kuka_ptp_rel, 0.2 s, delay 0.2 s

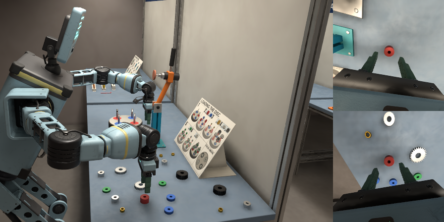R joints 117 74 -94 103 -92 85 -150, 470 -436 78, 0 0 -100, 0 100 0, 58. L joints 121 33 -101 69 -85 82 -144, 627 256 77, 0 0 -100, 0 100 0, 58. Torso joints 390. Base. Camera 247 -1392 719, 27 91 -32, 96 -27 6

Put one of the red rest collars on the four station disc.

R: PTP_REL {A1 -1.22, A2 0.02, A3 -0.38, A4 -0.05, A5 -0.69, A6 -1.44, A7 0.00}
R: GRIP(51.0)
L: PTP_REL {A1 -0.94, A2 0.03, A3 -0.19, A4 -0.19, A5 -0.46, A6 -0.92, A7 -0.15}
L: GRIP(50.7)
